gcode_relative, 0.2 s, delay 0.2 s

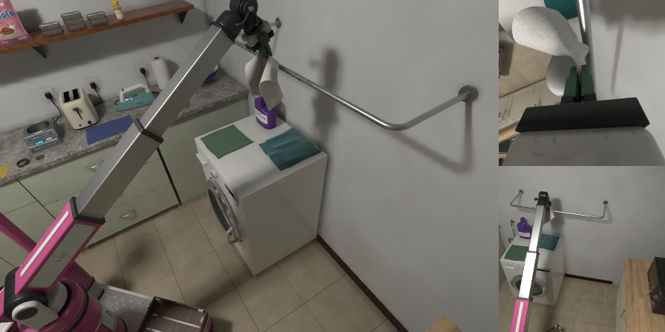R 686 814 1471, 29 29 -91, 64 65 41, 5. Camera 915 -167 1860, -24 69 -68, 96 25 -9

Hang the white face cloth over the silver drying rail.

G91 G1 X19.3 Y20.0 Z-6.5 A0.0 B0.0 C0.0 S0.0
